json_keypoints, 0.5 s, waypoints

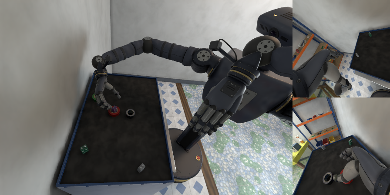R 495 -432 101, -21 78 -59, 97 26 0, 67, tips 15 5 124, 21 85 125, 4 87 125, -13 89 121, -27 84 110. L 435 -72 319, 0 0 -100, -100 0 0, 96, tips 15 12 123, 21 -106 124, 4 -106 125, -13 -107 122, -28 -104 102. Camera 766 -86 632, -58 -35 -73, -66 74 17
{"right": {"points": [520.3, -525.3, 172.0, 453.4, -442.7, 101.5, 536.9, -420.3, 101.5], "thumb": [14.8, 4.7, 124.3], "index": [21.1, 85.3, 125.5], "middle": [4.0, 87.2, 125.4], "ring": [-12.6, 88.6, 121.3], "little": [-27.5, 83.5, 109.7]}, "left": {"points": [434.9, -72.4, 439.2, 377.0, -72.5, 319.2, 493.0, -72.4, 319.3], "thumb": [15.0, 12.0, 123.1], "index": [21.1, -105.6, 124.2], "middle": [4.0, -106.2, 125.3], "ring": [-12.6, -106.9, 121.5], "little": [-28.2, -104.4, 102.2]}}

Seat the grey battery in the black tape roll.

{"right": {"points": [574.9, -377.7, 198.9, 504.1, -345.2, 101.0, 559.3, -300.8, 101.5], "thumb": [14.9, 16.6, 124.4], "index": [21.1, 78.2, 125.5], "middle": [4.0, 78.5, 125.3], "ring": [-12.6, 80.9, 121.5], "little": [-27.6, 82.5, 109.6]}, "left": {"points": [435.6, -72.2, 439.0, 377.6, -72.4, 319.0, 493.6, -72.2, 319.0]}}
